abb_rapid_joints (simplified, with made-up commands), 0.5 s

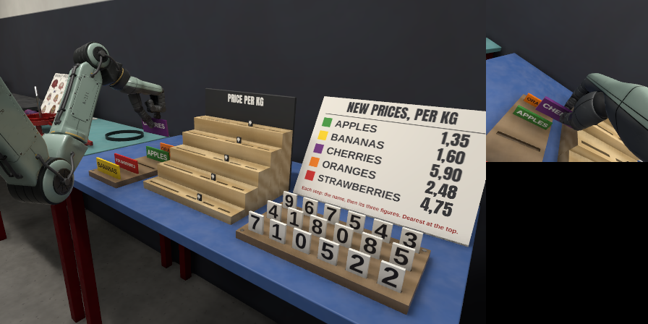R joints -46 22 121 -27 -96 20, 545 356 169, 25 4 -97, 95 19 25, 0, tips 19 47 149, 22 68 150, 8 53 79, -13 49 70. Torso joints 558. Base. Camera 189 -633 369, 56 77 -31, 81 -58 2
MoveAbsJ [-45.9,22.0,121.3,-27.0,-96.4,19.9], v10, fine, tool0;
g_MoveTo 0.0;
Set_thumb [19.4,47.0,148.9];
Set_index [21.6,67.6,150.5];
Set_middle [8.1,52.6,78.7];
Set_ring [-13.2,49.2,70.0];
Set_torso [558.0];
Set_base [0.0,0.0,0.0];

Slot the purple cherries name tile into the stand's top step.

MoveAbsJ [-33.5,30.7,120.7,-19.0,-102.2,9.5], v300, fine, tool0;
Set_thumb [20.2,53.6,146.7];
Set_index [22.6,61.7,148.4];
Set_middle [8.1,53.1,78.1];
Set_ring [-14.2,51.2,69.2];
Set_base [-0.2,0.0,0.0];
